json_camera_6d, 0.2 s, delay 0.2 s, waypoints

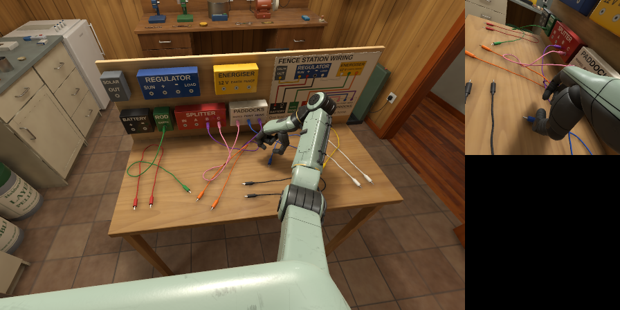R 148 -16 837, -9 77 63, -87 -37 33, 13, tips 22 34 129, 24 78 130, 8 53 89, -14 49 80. Base. Head 83 48. Camera 682, 0 -67 -74
{"arm": {"position": [0.148, -0.016, 0.837], "rotation": [-0.487, 0.515, -0.705, -0.869, -0.370, 0.329], "gripper": 0.013, "thumb": [0.022, 0.034, 0.129], "index": [0.024, 0.078, 0.130], "middle": [0.008, 0.053, 0.089], "ring": [-0.014, 0.049, 0.080]}, "base": [0.000, 0.000, 0.000], "head": [1.452, 0.839]}

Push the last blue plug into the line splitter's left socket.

{"arm": {"position": [0.155, -0.005, 0.851], "rotation": [-0.536, 0.418, -0.733, -0.830, -0.418, 0.369], "gripper": 0.013, "thumb": [0.022, 0.035, 0.129], "index": [0.024, 0.078, 0.130], "middle": [0.008, 0.053, 0.089], "ring": [-0.014, 0.049, 0.080]}, "base": [0.000, 0.000, 0.000], "head": [1.451, 0.839]}
